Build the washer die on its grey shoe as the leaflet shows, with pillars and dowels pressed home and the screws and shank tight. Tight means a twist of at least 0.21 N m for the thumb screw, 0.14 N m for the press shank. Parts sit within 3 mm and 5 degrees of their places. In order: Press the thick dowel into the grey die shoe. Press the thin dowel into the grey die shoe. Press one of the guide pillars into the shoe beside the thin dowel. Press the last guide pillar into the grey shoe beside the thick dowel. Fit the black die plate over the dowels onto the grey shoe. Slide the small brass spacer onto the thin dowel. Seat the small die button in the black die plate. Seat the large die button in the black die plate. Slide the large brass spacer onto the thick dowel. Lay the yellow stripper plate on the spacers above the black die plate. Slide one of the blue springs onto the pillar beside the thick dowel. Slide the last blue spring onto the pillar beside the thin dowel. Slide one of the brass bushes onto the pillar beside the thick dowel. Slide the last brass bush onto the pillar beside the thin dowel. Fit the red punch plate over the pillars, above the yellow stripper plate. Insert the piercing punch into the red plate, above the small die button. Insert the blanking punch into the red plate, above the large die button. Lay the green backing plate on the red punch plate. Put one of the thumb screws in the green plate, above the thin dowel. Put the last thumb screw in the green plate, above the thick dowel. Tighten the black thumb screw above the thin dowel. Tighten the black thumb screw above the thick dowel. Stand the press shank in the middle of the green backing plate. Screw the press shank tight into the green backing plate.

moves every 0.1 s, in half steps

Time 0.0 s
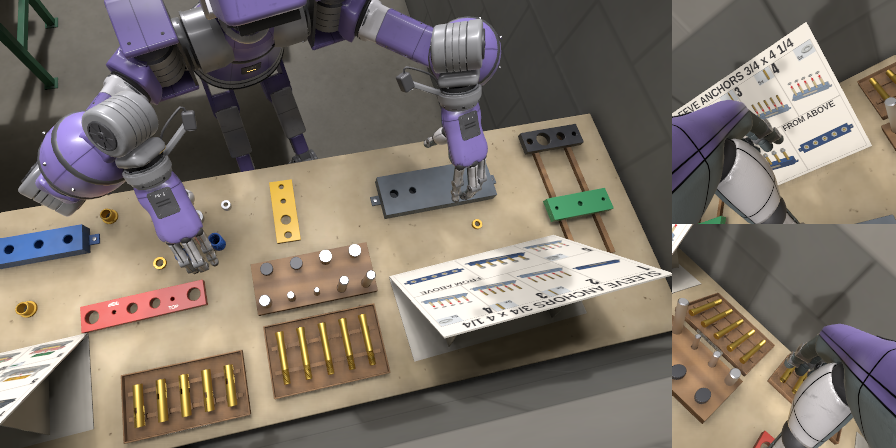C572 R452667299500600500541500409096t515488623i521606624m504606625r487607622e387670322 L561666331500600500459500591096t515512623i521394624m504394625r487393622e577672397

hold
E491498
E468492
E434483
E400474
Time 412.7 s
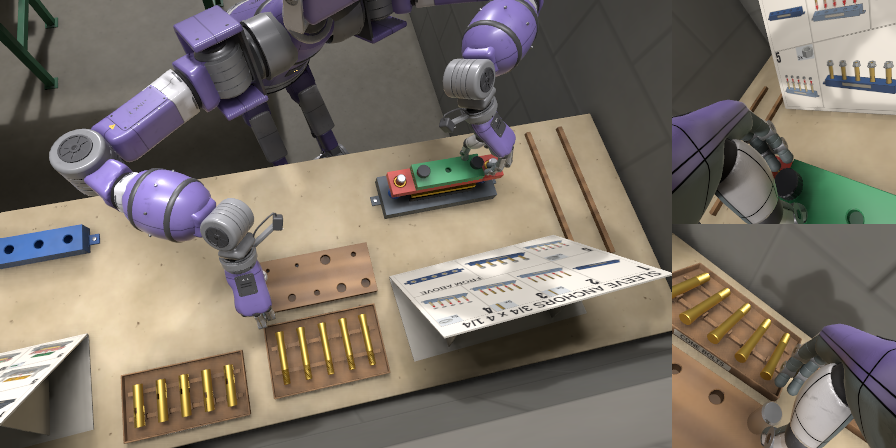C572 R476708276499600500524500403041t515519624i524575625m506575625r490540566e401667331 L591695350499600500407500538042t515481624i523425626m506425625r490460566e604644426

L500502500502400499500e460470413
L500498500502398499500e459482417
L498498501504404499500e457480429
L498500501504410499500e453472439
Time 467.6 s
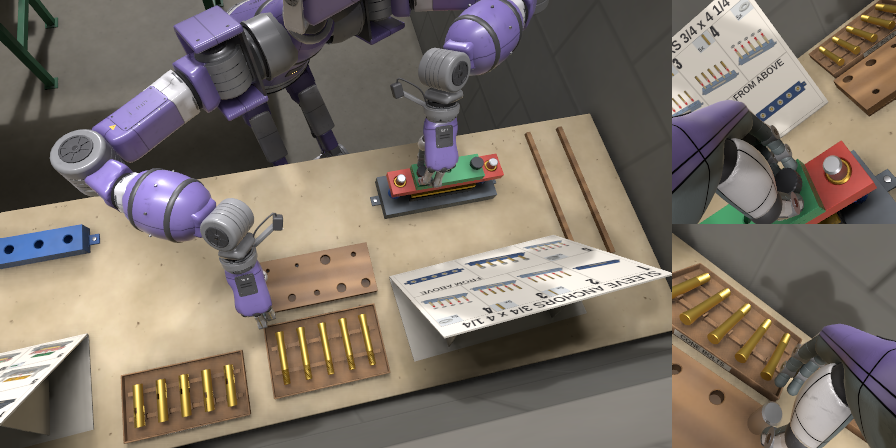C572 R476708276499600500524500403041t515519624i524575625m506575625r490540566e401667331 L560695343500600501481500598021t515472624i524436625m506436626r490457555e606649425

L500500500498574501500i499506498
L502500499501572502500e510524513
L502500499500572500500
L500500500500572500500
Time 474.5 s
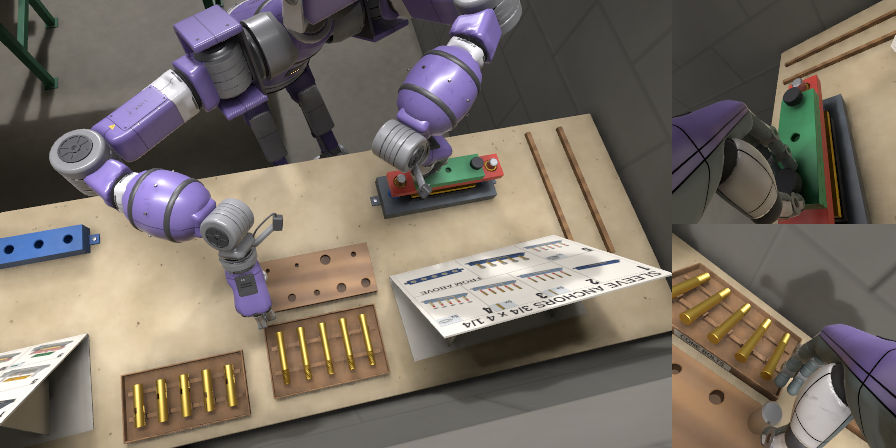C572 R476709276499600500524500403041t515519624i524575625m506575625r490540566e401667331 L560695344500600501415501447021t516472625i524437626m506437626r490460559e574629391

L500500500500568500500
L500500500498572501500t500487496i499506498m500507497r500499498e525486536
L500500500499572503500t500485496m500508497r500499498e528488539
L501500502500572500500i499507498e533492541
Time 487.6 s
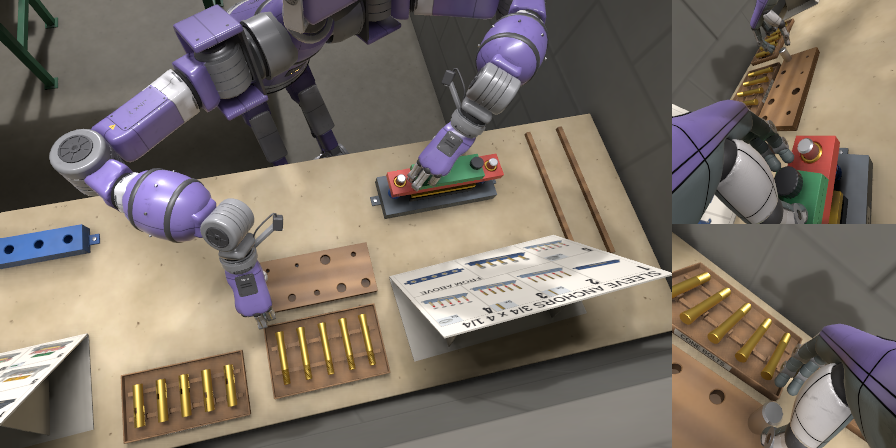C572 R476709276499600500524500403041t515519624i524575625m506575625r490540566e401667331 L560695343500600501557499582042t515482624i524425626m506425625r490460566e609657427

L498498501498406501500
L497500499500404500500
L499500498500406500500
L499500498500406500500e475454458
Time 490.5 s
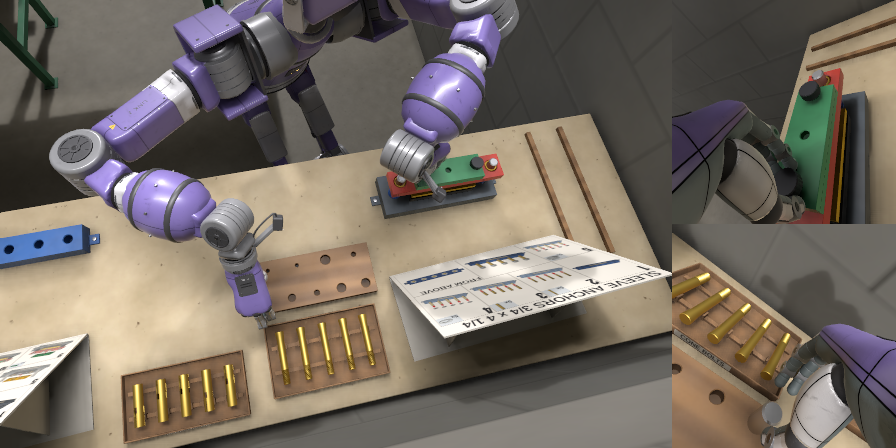C572 R476709276499600500524500403041t515519624i524575625m506575625r490540566e401667331 L560695344500600500432500426025t515475624i524435626m506434625r490460566e573631389

Lt500496500i499502500m500505500
Lt499500500i499503499m500501500
Lt501487496i498509497m500506497r500500499
Lt502475492i498515495m499511495r500500497
Lt503470489i497517494m499514494
Lr500500497
L500500500500502500500t503476492i498515495m500511495r500500497
L500500500500512500500i498515495r500500497
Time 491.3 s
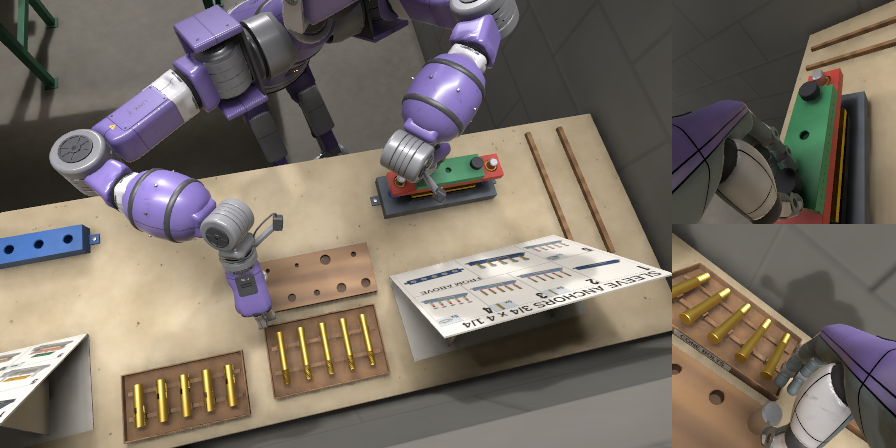C572 R476709276499600500524500403041t515519624i524575625m506575625r490540566e401667331 L560695344500600500432500427020t515472624i524438626m506437625r490460562e573631389

L499500498500522500500r500500497
L499500498500536500500r500499497
L500500500500550500500
L500500500500558500500t503473490i497516494m500513494r500499498
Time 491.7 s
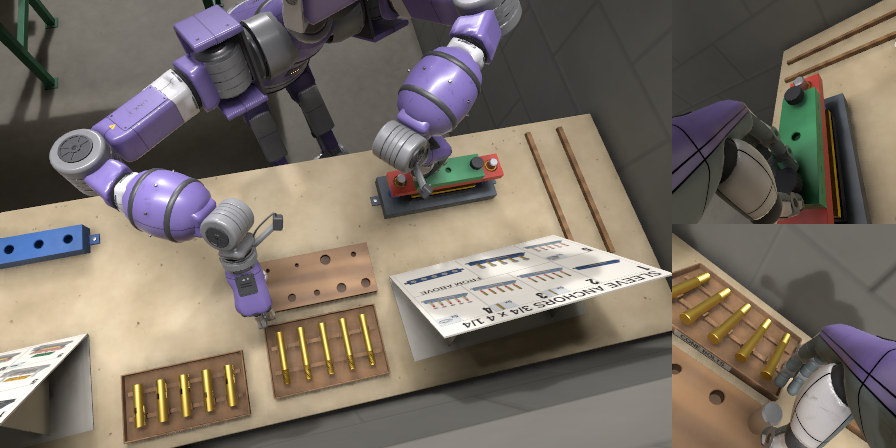C572 R476709276499600500524500403041t515519624i524575625m506575625r490540566e401667331 L560695344500600500416500445020t515472624i524438626m506437625r490459558e574629391

L500500500500562500500t502476492i497515495m500511496r500499498
L500500500500564500500t503473490i497516494m500512495e521488531
L500500500501566502500t503470488i497518493m499514494r500499499e525488536
L500500500501566502500t504467486i496520492m499516492
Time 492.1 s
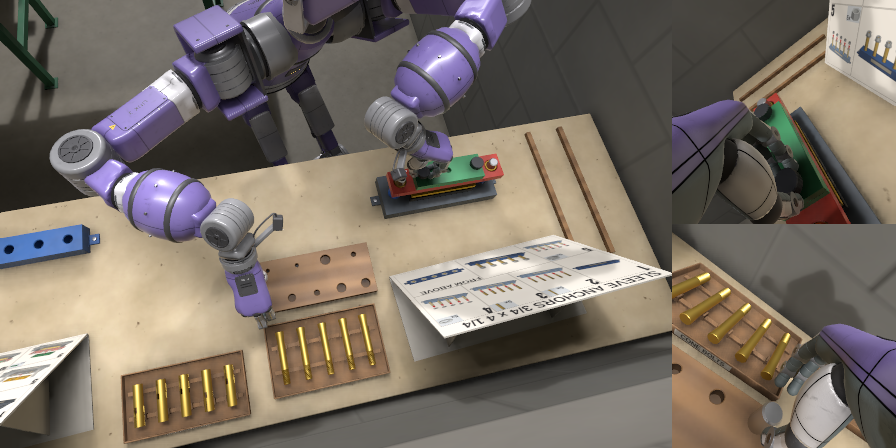C572 R476709276499600500524500403041t515519624i524575625m506575625r490540566e401667331 L560695344500600501401500488019t515472624i525438626m506437625r490458556e579627397

L500500500500566500500
L500500500500564500500m500515493e548522535
L500500500500566500500t503470488i497519493m500513494e555532537
L500500500501566502500t502473490i498517494m500512495r500499499e559544537
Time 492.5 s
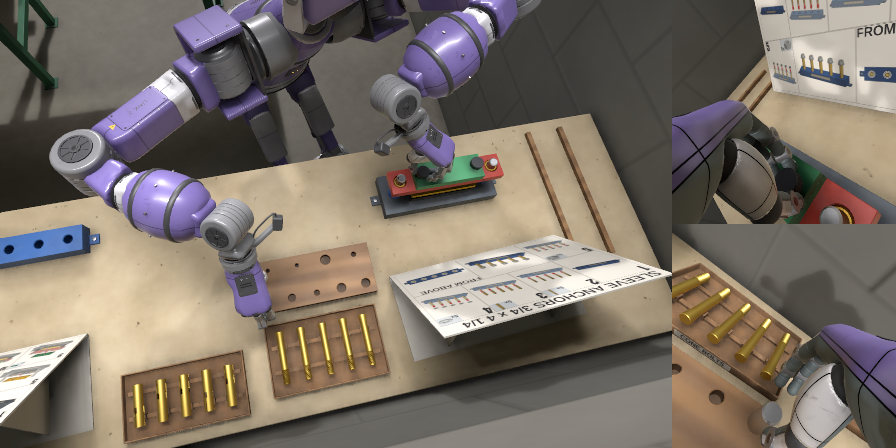C572 R476709276500600500524500403041t515519624i524575625m506575625r490540566e400667331 L560695344500600501404500528019t516472624i523438626m505438625r490457556e588631405

L500500500500566500500t501476492i498515495m500510496e555544541
L500500500498564501500t501477492e553554542
L500500500500566500500e549550548
L500500500501566502500e540538549
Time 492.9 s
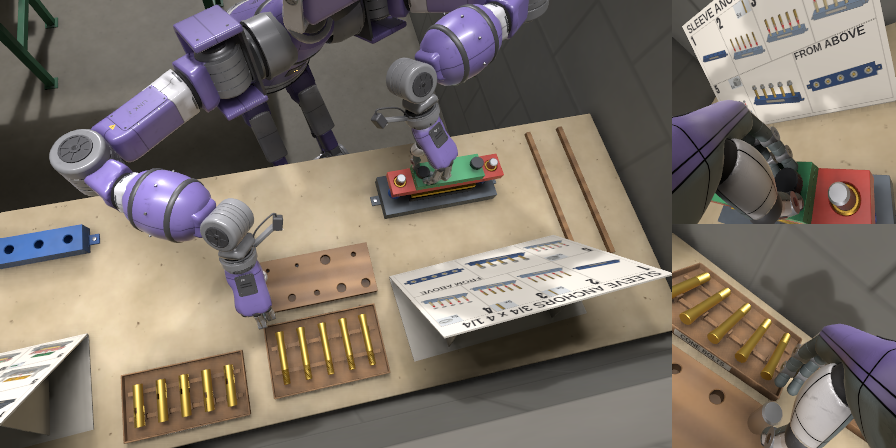C572 R476709276499600500524500403041t515519624i524575625m506575625r490540566e401667331 L560695344501600500428501569019t515472624i524437626m505437625r490456555e599641413

L500500500501564502500t502475491i497516494m500511495e533530552
L500500500500564500500t502472489i497518493m500513494r500500501e528530549
L498500501500564500500t502473490i497517494m500512495e526532546
L500500500501566502500t502472489m500513494e522530541
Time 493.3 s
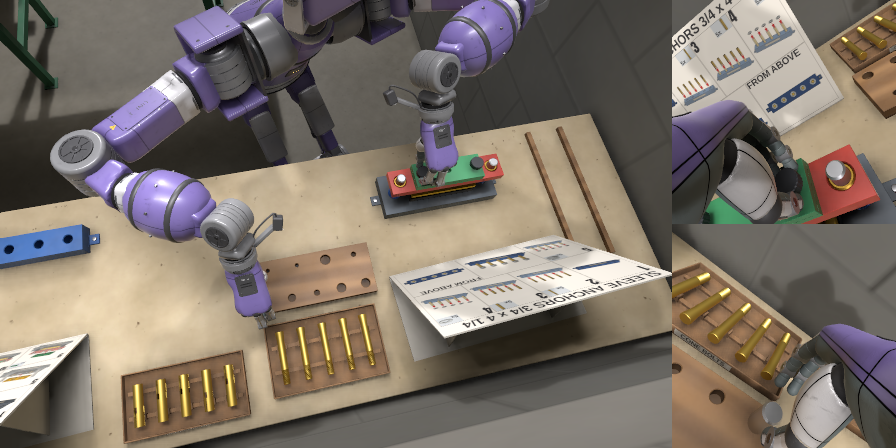C572 R476709276499600500524500403041t515519624i524575625m506575625r490540566e401667331 L560695343501600500466500594019t515472624i524438626m505438625r490456556e605647423

L500500500501566502500t502473490m500512495e518528536
L500500500500566500500t502475491i497516494m500511495e515528528
L500500500500566500500t502472489i497518493m500513494e512526519
L501500502500566500500t503468487i497519492m500514493
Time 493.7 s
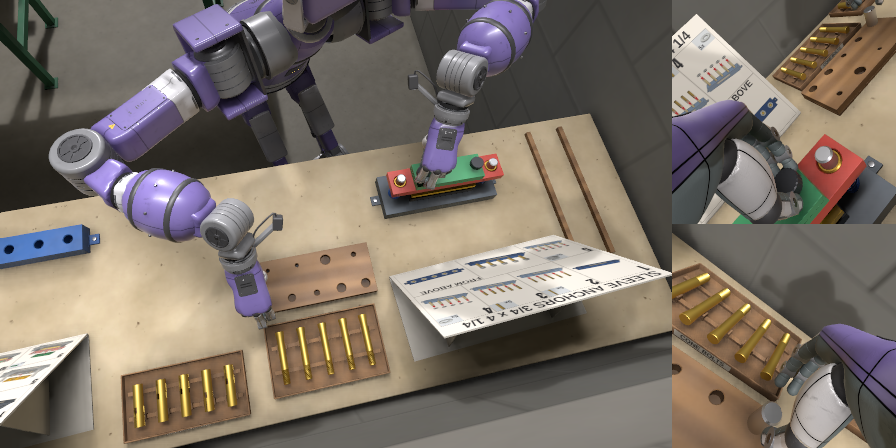C572 R476708276499600500524500403041t515519624i524575625m506575625r490540566e400666331 L560695343500600500512500599019t515472624i524438626m505438625r490456556e608652429

L501500502500566500500t503467486i497520492m500515493
L501500502500566500500
L501500502500566500500
L500500500500564500500
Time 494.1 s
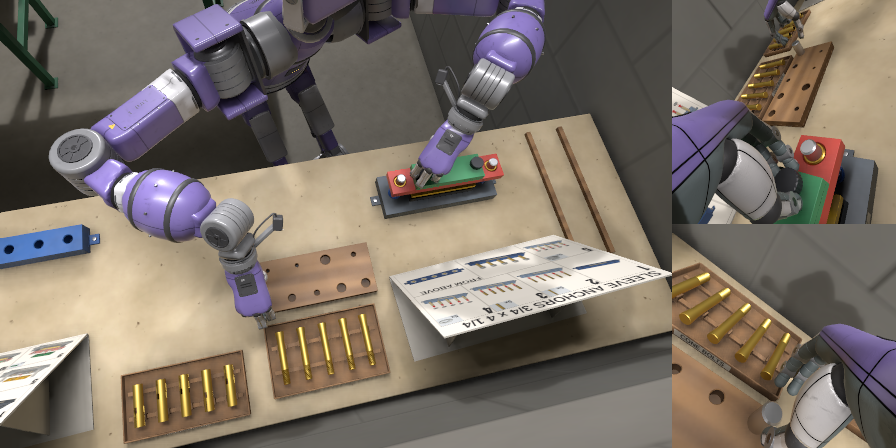C572 R476709276499600500524500403041t515519624i524575625m506575625r490540566e400667331 L560695344500600500560500580018t515471624i525438626m505438625r490456556e609658427

L500498500500558500500t503471488i496518493m500514494
L500500500500544500500t502477492i496515495m500510496r500500499e494508474
L500500500500532500500
L500500500500518500500
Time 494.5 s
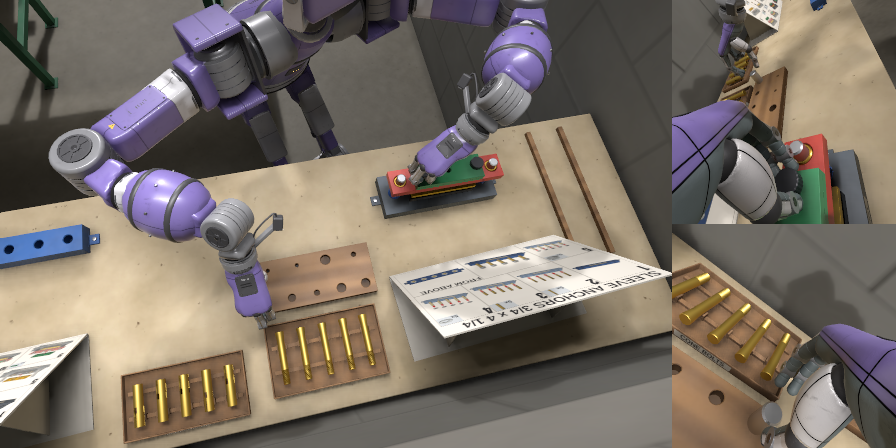C572 R476708276499600500524500403041t515519624i524575625m506575625r490540566e401666331 L560695343500600500583501556019t515472624i525438626m505438625r490456555e608661422

hold
Lt502473490i497517493m500512495
Lt503470488i496519492m500513494r500500501
Lt503467486i496521492m500515493
L500500500499504498500
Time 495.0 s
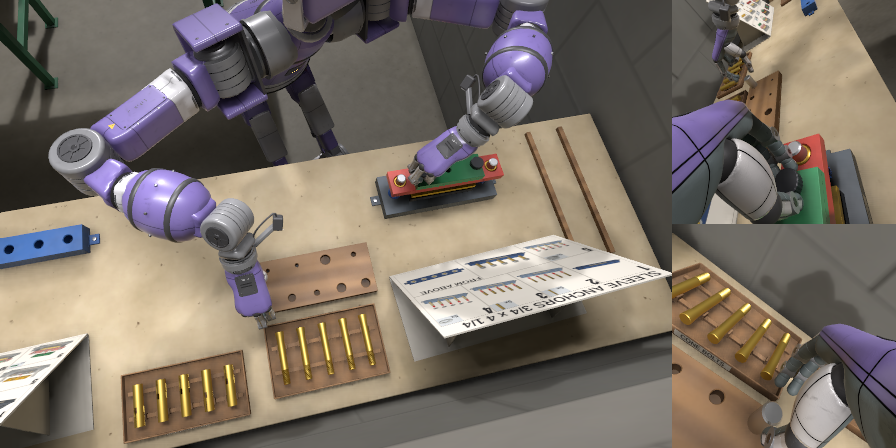C572 R476709276499600500524500403041t515519624i524575625m506575625r490540566e401666331 L560695343499600500585501553019t515472624i524438626m505438625r490456556e608661421

L502500499499508498500t502474491i497517494m500511496
L500500500500514500500t502475491m500510496
L500498500500516500500t502472489i497518493m500512495
L500498500500516500500t502468487i497520492m500513494
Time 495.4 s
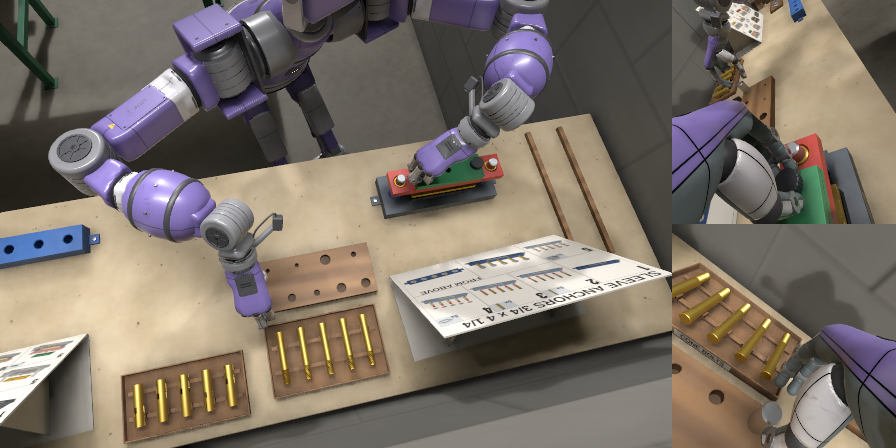C572 R476709276499600500524500403041t515519624i524575625m506575625r490540566e400666331 L560695343500600500589500546019t516472624i524438626m505438625r490456556e607662420

L500500500500512500500t502467486i497521491m500514493
hold
hold
Lt501474491i495515495m500510496
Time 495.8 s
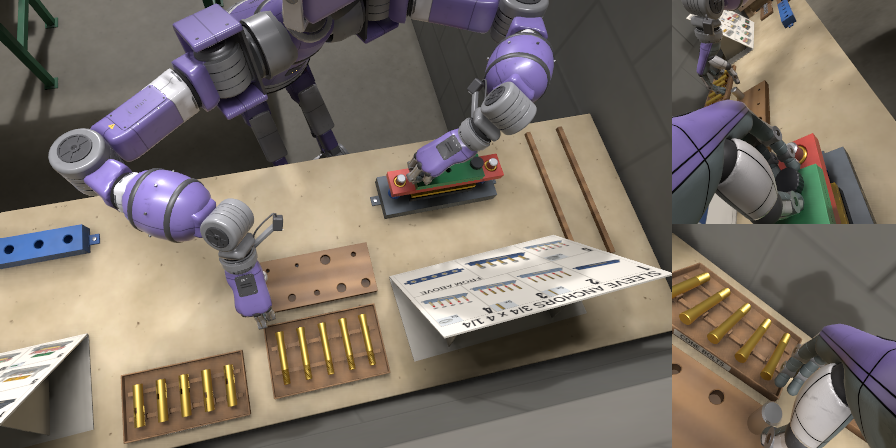C572 R476709276499600500524500403041t515519624i524575625m506575625r490540566e401666331 L560695343500600500591501542019t516472624i526439626m506438625r490456556e607662418

Lt500491498i498505499m500504499
Lt500501500i500499500m500499500
Lt500501500i501499500
Lt500501499i500499499m500499499
Lt500502500i500498500m500498500
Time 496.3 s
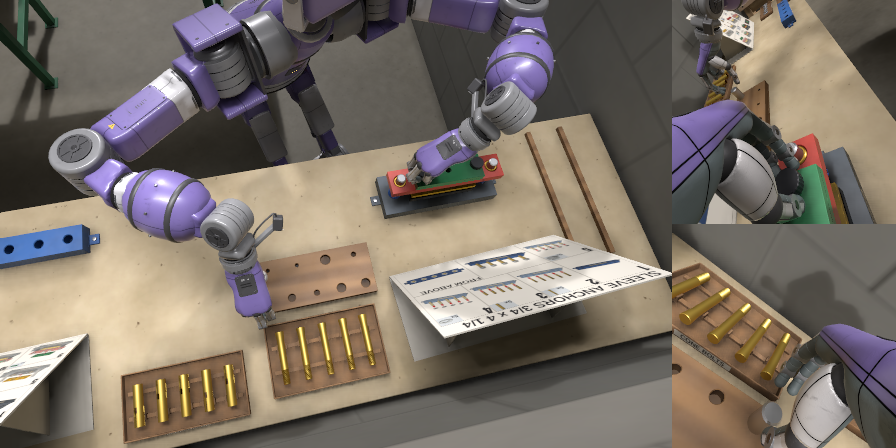C572 R476709276499600500524500403041t515519624i524575625m506575625r490540566e401666331 L560695343500600500591500542023t516474624i526436626m506436625r490456556e607662418

Lt500505500i500493500m500494500r500501501
Lt500509500i499488499m500488500r500502505
Lt499506500i498491499m500490500r500501505
Lm500495500r500501505
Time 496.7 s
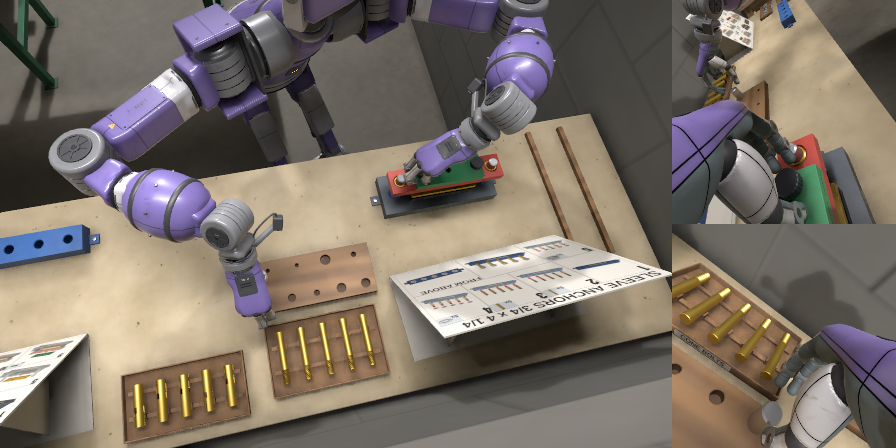C572 R476709276499600500524500403041t515519624i524575625m506575625r490540566e401666331 L560695343500600500591500541041t516482624i525426625m506426625r490458560e607662418

Lr500501505
hold
Lr500501503
L500500500500490500500t500499500
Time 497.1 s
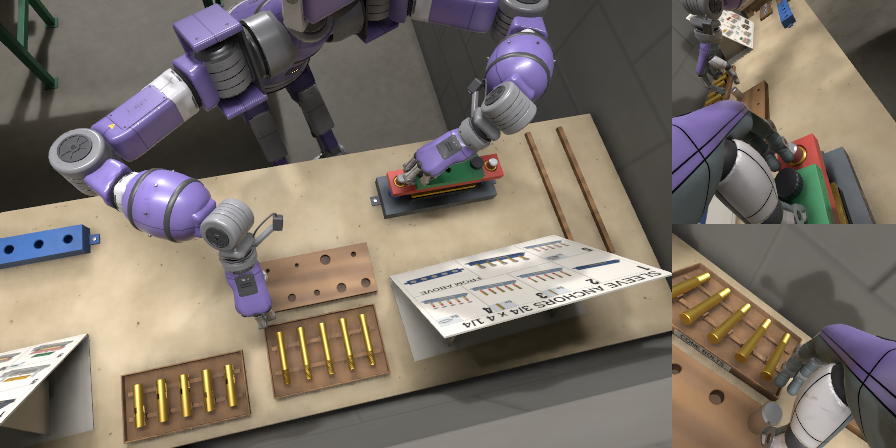C572 R476709276499600500524500403041t515519624i524575625m506575625r490540566e401666331 L560695343500600500591500541043t515482624i524425625m506425625r490459565e607662418

L500500500500476500500
L500500500502458499500
L500498500500446500500e507480536
Re500504500 L500498500500438500500e504472539
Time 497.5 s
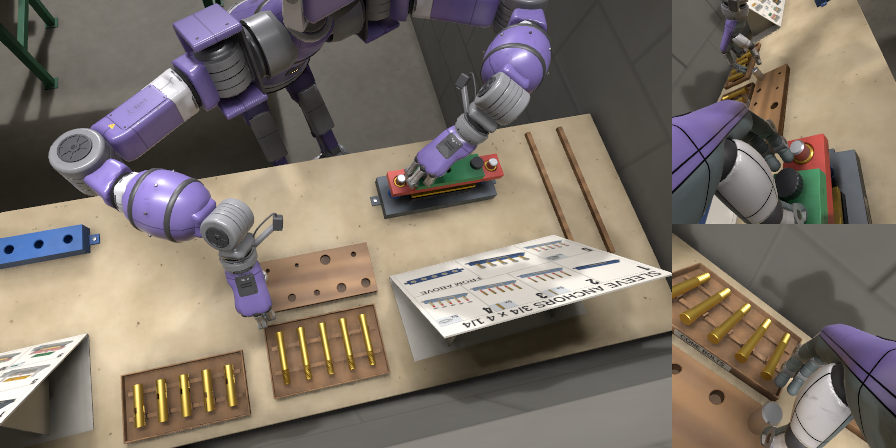C572 R476709276499600500524500403041t515519624i524575625m506575625r490540566e400666331 L560695343500600500577500564042t515482624i524425625m506425625r490460566e608660423

L501500502500432500500e504472537
L501502502500428500500e500474528
L500498500498428501500e496468519
L498502501500430500500
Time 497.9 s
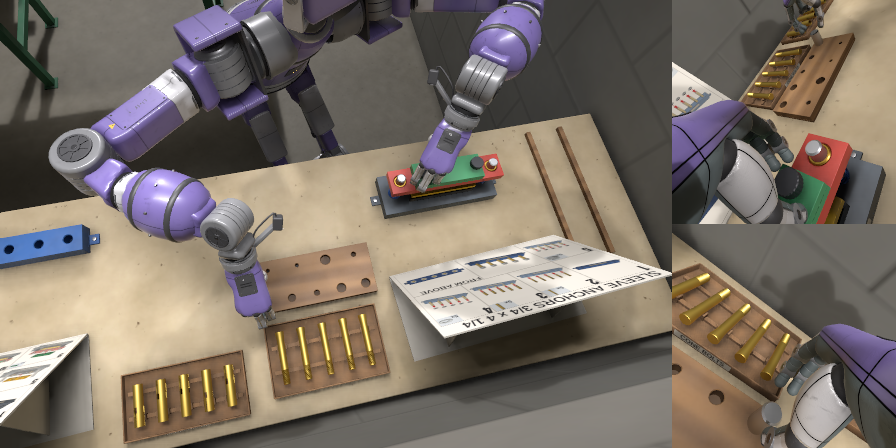C572 R476708276499600500524500403041t515519624i524575625m506575625r490540566e400666331 L560695343500600500538500593042t515482624i524425625m506425625r490460566e608654429

L499500498500430500500
L499498498500432500500
L500498500500438500500
L500500500500452500500e488474481
